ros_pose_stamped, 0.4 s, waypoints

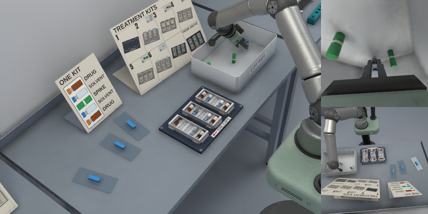R 551 -324 37, -30 -55 -77, 88 -48 0, 15. Camera -238 1083 1312, 48 -50 -72, -77 -64 -6
pose: {position: {x: 0.5511, y: -0.3242, z: 0.0373}, orientation: {x: 0.811, y: 0.479, z: -0.288, w: 0.172}}
gripper: {position: 0.0146}

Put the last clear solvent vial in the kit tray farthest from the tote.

pose: {position: {x: 0.5500, y: -0.3094, z: 0.1022}, orientation: {x: 0.829, y: 0.460, z: -0.279, w: 0.152}}
gripper: {position: 0.0107}
